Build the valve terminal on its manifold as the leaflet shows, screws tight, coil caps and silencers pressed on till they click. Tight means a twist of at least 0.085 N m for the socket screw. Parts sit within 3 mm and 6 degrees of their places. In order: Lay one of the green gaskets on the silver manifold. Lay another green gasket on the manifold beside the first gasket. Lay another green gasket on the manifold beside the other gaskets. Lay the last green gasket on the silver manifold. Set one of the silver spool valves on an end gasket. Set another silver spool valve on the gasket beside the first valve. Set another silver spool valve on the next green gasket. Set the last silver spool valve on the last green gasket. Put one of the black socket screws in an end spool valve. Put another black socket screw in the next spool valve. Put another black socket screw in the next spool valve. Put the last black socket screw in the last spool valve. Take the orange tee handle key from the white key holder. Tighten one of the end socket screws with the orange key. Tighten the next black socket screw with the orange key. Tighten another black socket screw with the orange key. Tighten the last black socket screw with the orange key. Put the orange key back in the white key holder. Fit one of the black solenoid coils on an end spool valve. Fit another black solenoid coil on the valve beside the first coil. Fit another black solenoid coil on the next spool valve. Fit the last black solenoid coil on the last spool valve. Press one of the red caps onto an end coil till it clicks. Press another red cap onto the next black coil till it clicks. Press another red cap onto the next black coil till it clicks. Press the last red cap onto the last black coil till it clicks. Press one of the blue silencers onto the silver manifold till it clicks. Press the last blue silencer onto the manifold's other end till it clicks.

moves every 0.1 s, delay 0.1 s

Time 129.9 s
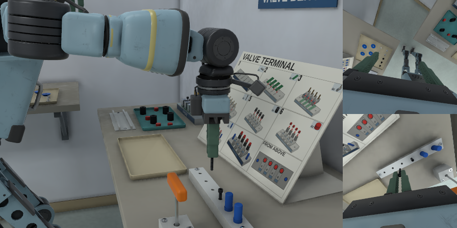C517 R522574416501600500500500400009e447513396 L406507621500600500550500413110e332460644

R488486557500497501500
R489495561500497500500
R490500562500497500500
R489501561501497501500
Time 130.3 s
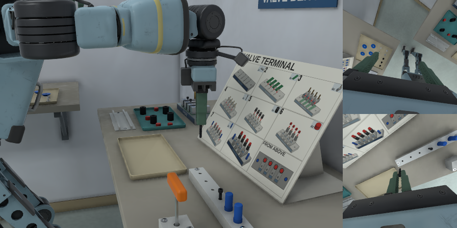C517 R517566438500600499504499400009e451513398 L406507621500600500550500413110e332460644

R488501560501497501500
R487500560501497500500
R487500560500497500500e531497524
R487499561500497500500e532494528
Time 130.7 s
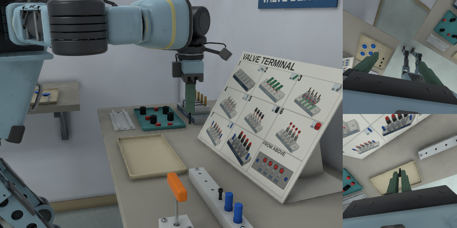C517 R512567464500600500508500400009e463512405 L406507621500600500550500413110e333460644

R488499561501497500500
R488499560501497500500
R488499559500497500500
R488500560500497500500
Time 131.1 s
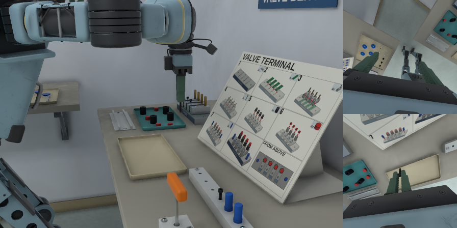C517 R507566491500600500512500401009e477510420 L406507621500600500550500413110e332460644

R490500561500497500500e528495550
R494500562501497500500e525494555
R502500561501497500500
R508501560501497500500
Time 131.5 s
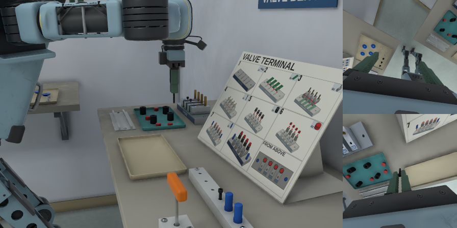C517 R503566517500600499517499401009e489509441 L406507621500600500550500413110e333460644

R514501559500497500500
R519501558500497500500
R525502556501497499500
R529503552501497499500
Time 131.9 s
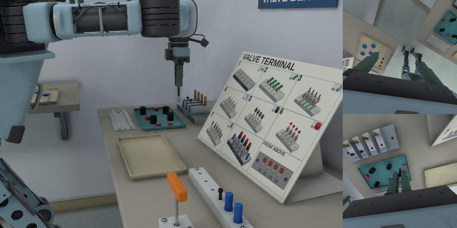C517 R509567542499600499521499402009e495509467 L406507621500600500550500413110e333460644

R529509545501497499500
R525517537
R516523522500499499500
R508523508500499499500
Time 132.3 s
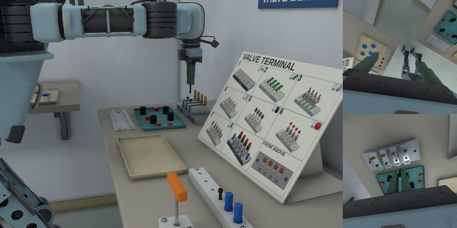C517 R520571562499600500524500403009e493512490 L406507621500600500550500413110e332460644

R504514501
R501505499
hold
hold
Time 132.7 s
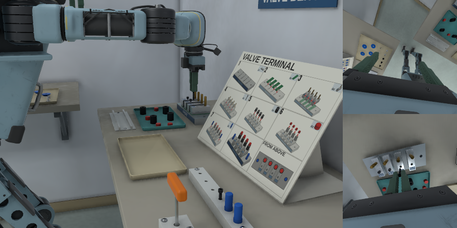C517 R522577565500600500525500403009e492516494 L406507621500600500550500413110e332460644

hold
hold
R501504499501500500500
R502507498502500500500
R501508498502500500500
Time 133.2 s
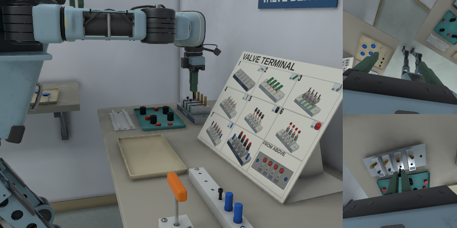C517 R522577564500600501525500403009e492516493 L406507621500600500550500413110e332460644

R500507499
R500507500
R501506500
hold
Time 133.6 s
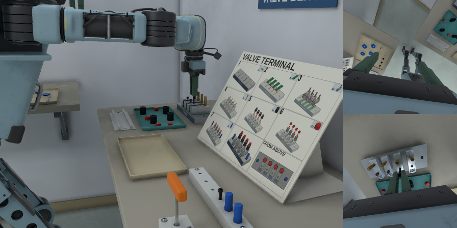C517 R522581564500600502525502403009e493518492 L406507621500600500550500413110e332460644

hold
R500500500
hold
R500501500
R500506500
R500512500
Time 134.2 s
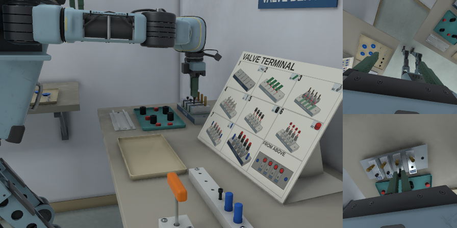C517 R522582564500600502525502403009e492518492 L406507621500600500550500413110e332460644

R500514500
R500513500
R500510500
R500506500
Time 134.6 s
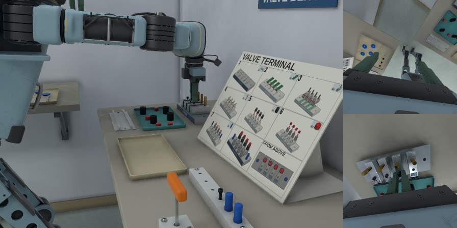C517 R522587564500600502525502403009e492521493 L406507621500600500550500413110e332460644

R500503500
hold
hold
R500501500500500500514
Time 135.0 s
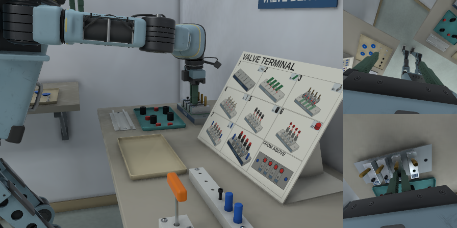C517 R522588564500600502525502403009e492522493 L406507621500600500550500413110e332460644

R500501500500500500511
hold
hold
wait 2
R499480498e502486495
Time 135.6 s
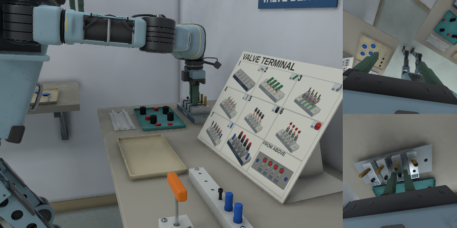C517 R522589564500600502525502403020e492522493 L406507621500600500550500413110e332460644

R495463492500500500505
R487464476500502500500
R477481459499505500500
R472492448499506500500
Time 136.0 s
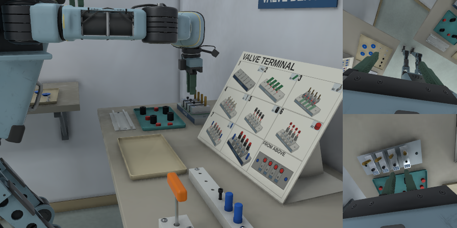C517 R518577557501600502523502403025e494515486 L406507622500600500550500413110e332460644

R470499444499506501500
R473502440498506501500
R480502437498506501500
R488501435499506501500e486497438
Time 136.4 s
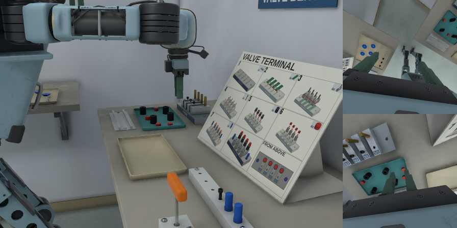C517 R507576533501600500515500401025e494513460 L406507621500600500550500413110e332460644

R496500433500506501500e480496438
R503499433500506501500
R509500434499506501500
R512500435499506501500
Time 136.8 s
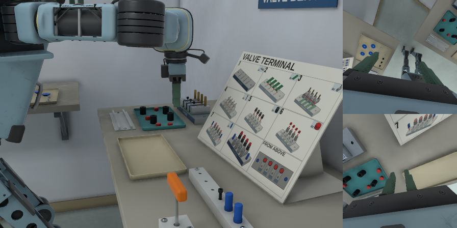C517 R506575505500600501506501400025e486512433 L406507621500600500550500413110e332460644

R514499436500506500500
R513499436500506500500
R511499436499506500500
R511499436499506500500
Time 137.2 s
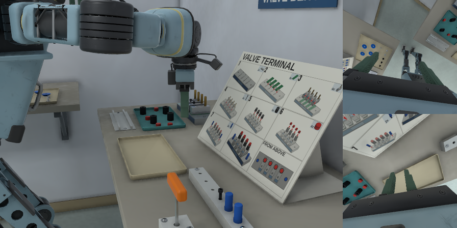C517 R511575477500600501497501400025e472513414 L406507621500600500550500413110e332460644

R512499436499505500500
R512499437500505500500
R512499437500506500500
R513499437499506500500
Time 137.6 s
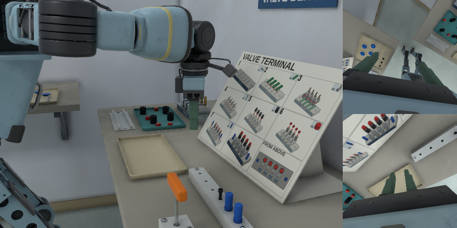C517 R515575450500600501489501401025e457513402 L406507621500600500550500413110e332460644

R513500437499506500500e482502489
R513501438500506500500e486503491
R513501439500505500500e490502494
R513505442499505499500e497501497
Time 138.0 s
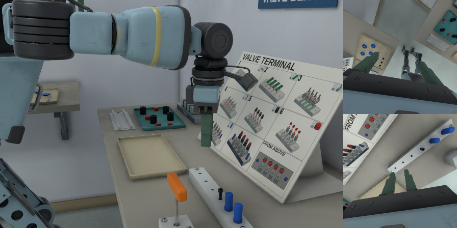C517 R521575422500600501480501402025e449513397 L406507621500600500550500413110e333461644

R512514448499505500500
R508521465499504500500
R504525484
R502518496
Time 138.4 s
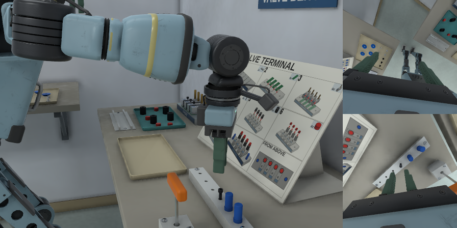C517 R525581404500600500474500403025e449513397 L406507621500600500550500413110e332460644

hold
hold
hold
hold
R501514501
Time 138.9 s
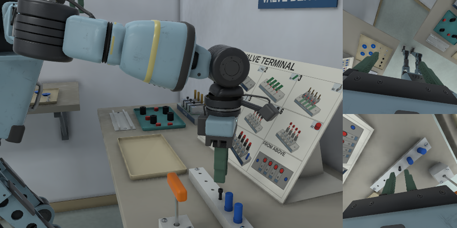C517 R525584403500600500474500403025e450514397 L406507621500600500550500413110e332460644

R501525501
R501521500
R501509500
R500503499
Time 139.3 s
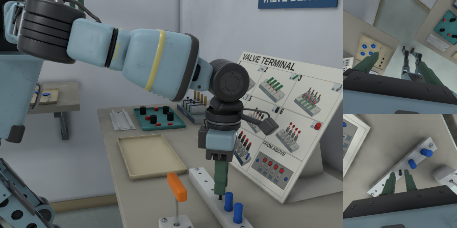C517 R525591403500600500474500403025e452514398 L406507621500600500550500413110e332460644

hold
hold
R500500501500500500475
hold
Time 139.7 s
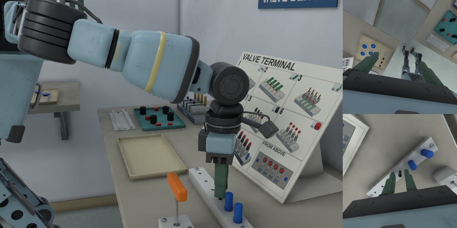C517 R525592403500600500474500403025e452514399 L406507621500600500550500413110e332460644

hold
hold
hold
hold
R500483500
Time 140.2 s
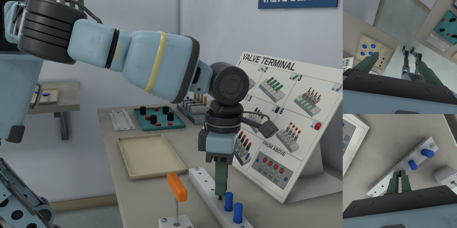C517 R525592403500600500474500403009e452514399 L406507621500600500550500413110e332460644

R500465502
R497452507
R495449515
R492459532500497500500e495501496
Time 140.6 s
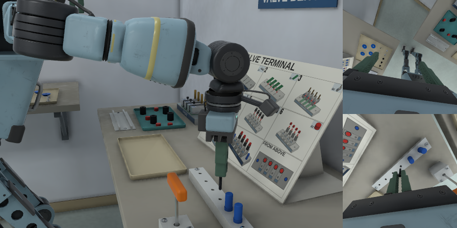C517 R525580405500600500474500403009e449513397 L406507621500600500550500413110e332460644

R489474549500494501500e500503500
R488488559500494501500
R488496562501494501500
R487500563501494500500
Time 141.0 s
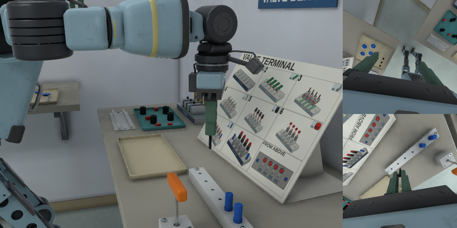C517 R521567423500600499480499402009e448513397 L406507621500600500550500413110e333460644

R487501562501494500500
R487501561501494501500
R487500560500494501500
R487500560500494500500
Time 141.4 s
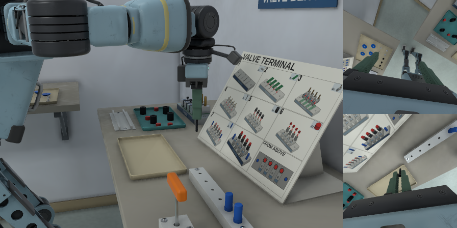C517 R516567449500600500489500401009e456512401 L406507621500600500550500413110e332460644

R488500560501494500500
R488500559501495500500e531496526
R488500559500495500500
R488499561500494500500
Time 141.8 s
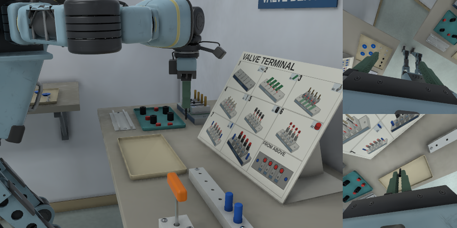C517 R510567475500600500497500400009e468512410 L406507621500600500550500413110e332460644

R487501562500494501500
R488501562501494500500
R490500562501494500500e528496548
R494500562501494500500e526495554
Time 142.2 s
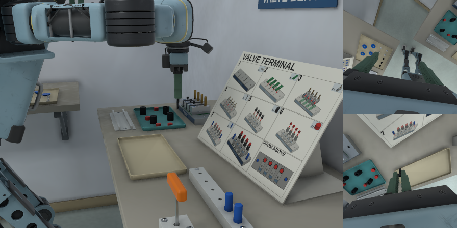C517 R505567502500600500506500400009e483511428 L406507621500600500550500413110e332460644

R500499562500494500500
R508501561500494500500
R517499560501494500500
R528500555501494500500
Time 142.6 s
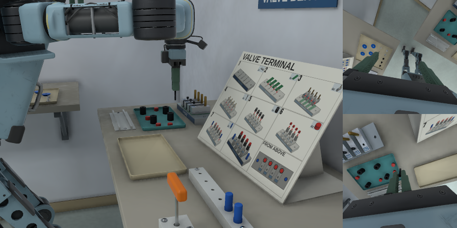C517 R506567528500600499515499401009e493510453 L406507621500600500550500413110e333460644

R537501550501494499500
R538509542501494499500
R533518533500495499500
R521523518
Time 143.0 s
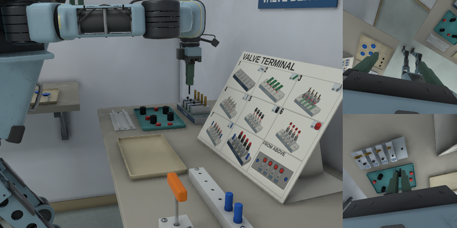C517 R519568550499600500523500403009e495511477 L406507621500600500550500413110e333460644

R510522506
R504514500
R501505499
hold
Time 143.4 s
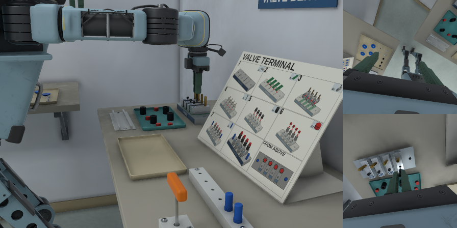C517 R525576555500600500526500403009e494516485 L406507621500600500550500413110e333460644

hold
hold
hold
R501504499502500501500
R501507500503500501500
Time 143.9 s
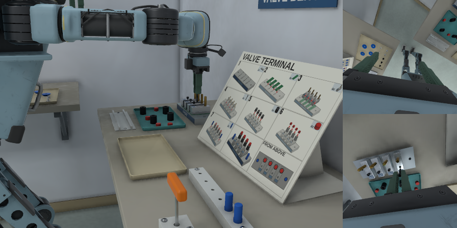C517 R525577555500600500525500403009e494516484 L406507621500600500550500413110e332460644

R501509500503500501500
R500508500
R499507500
R499506500
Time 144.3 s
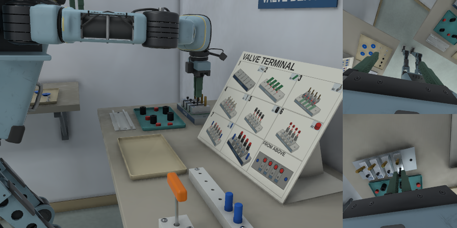C517 R525580555499600503525504403009e494518483 L406507621500600500550500413110e332460644

hold
hold
hold
R500506500
